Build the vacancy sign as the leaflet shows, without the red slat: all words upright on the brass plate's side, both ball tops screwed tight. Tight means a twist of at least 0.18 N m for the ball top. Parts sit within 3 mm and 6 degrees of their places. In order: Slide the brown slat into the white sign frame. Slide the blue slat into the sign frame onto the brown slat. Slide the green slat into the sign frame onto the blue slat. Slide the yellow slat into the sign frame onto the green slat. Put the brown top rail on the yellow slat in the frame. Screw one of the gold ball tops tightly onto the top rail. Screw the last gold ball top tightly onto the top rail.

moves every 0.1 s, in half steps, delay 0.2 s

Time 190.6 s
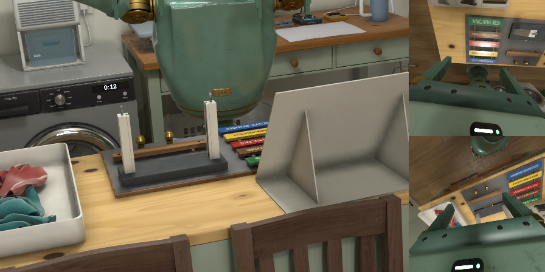C521 R450584710501600499600499507110e387557729 L543587677500600499400499491110e593546728

hold
R504500498500502500500 L500504500500504500500
R509502491500508500493 L500512498500510500493
R517506483500514500500 L500522496500516500500
R524510476500520500495 L500530494500522500494
R530512472500524500500 L500538494500528500500
R534512467500528500494 L500542494500532500494
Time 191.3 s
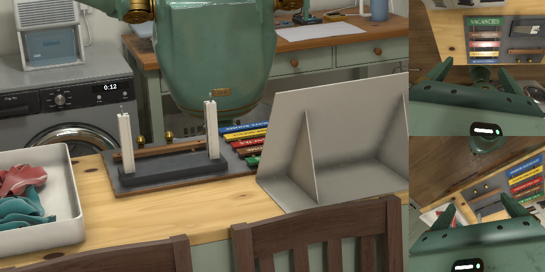C521 R453586708501600499600499500098e389557727 L543590677500600500400500500097e593549727

R535512465498530500500 L499546492500534500500
R535514465498530500494 L499546490500534500494
R535514465498528498500 L499546490500534500500
R535512465500528498495 L499546492500534500494
R535512465500530500500 L500546494500534500500
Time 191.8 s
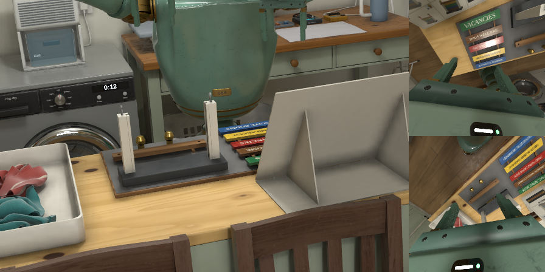C521 R462589698500600498596499473086e397558719 L543602675500600500405500531085e595558722

R535512463498530500494 L500546494498534500494
R535514463498530500500 L499546492498534500500
R535514463500530500494 L499546492500536500494
R535514465500530498500 L499546492500536500500
R535514465498530498495 L499546492500534500494
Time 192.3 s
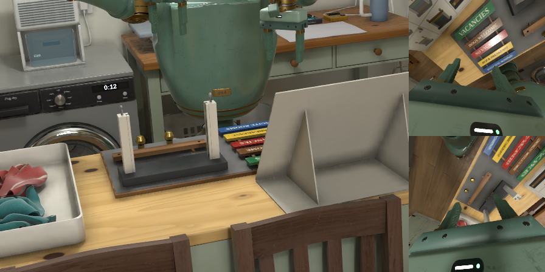C521 R473593688500600499585500447069e407559712 L543615672500600500420500560067e597570719

R535512463498528500500 L499546492500534500500
R533512463498528500494 L497546492500534500494
R533514465498530500500 L499546492500534500500e496552494
R535514465500530500494 L499546492500534500494
R537512463500530500500 L501548492500534500500
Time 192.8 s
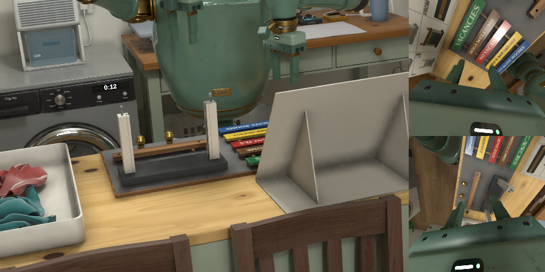C521 R483597677499600498567499426058e418561706 L544628670500600500444499583055e596581717

R537512465498530498495 L499548492498532500497
R535512465498530498500 L500554494498528500500
R533512463498530500495e547516488 L500564496500522500500
R533512465498528500500 L500570496500514500500
R532512469498524500500 L500572498
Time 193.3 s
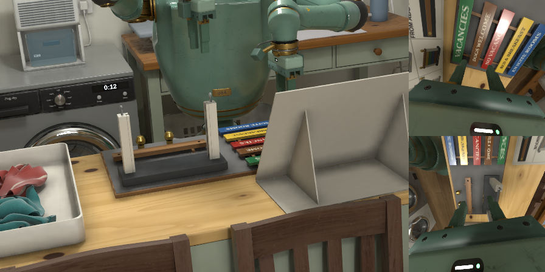C521 R493601667499600499543499410042e431564703 L544642667500600501470499595046e595595716

R524508476498520500500 L500562502
R517506485500514498500 L500546502
R509502491500508498500 L500526502
R504500496498504500497
R502498500498500500497
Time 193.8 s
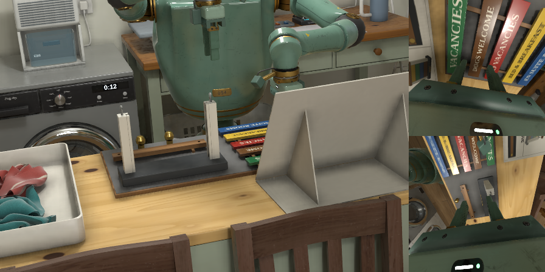C521 R500603660499600499525500403042e442566701 L544659667500600501474499597046e593606718

R500498502
hold
hold
hold
hold
hold
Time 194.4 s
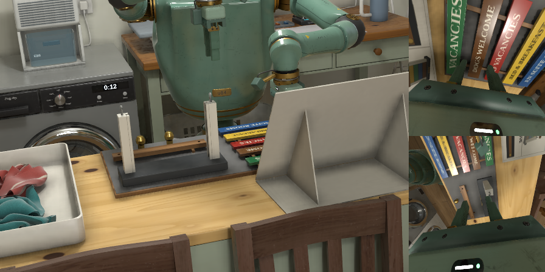C521 R500603659499600499524499403039e443566701 L544659667500600501474499597046e593607718

R500498502
L500498502
hold
R500498502
hold
L498500502
L498508502
L498518502
L500526502
L500534502
L498536502
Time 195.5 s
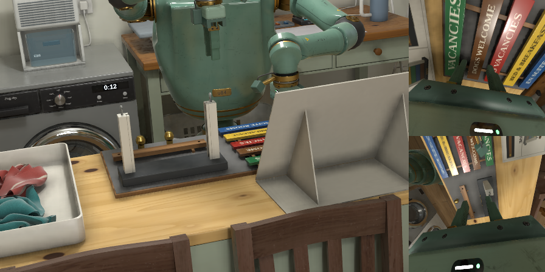C521 R500603659499600499525499403039e443566701 L544662667500600501474499597046e593608718

L496534502
L496528502
L498520500
hold
hold
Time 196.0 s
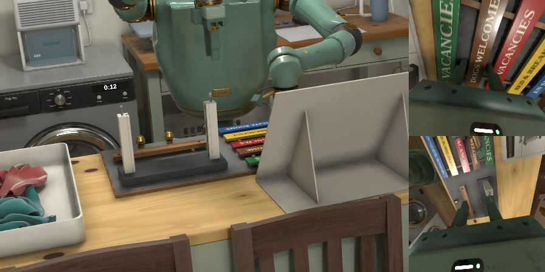C521 R500603659499600499525499403039e443566701 L543671667500600501474499597046e592613719

L500498502500500500460
L500498502500500500460
L502498500500500500460
hold
hold
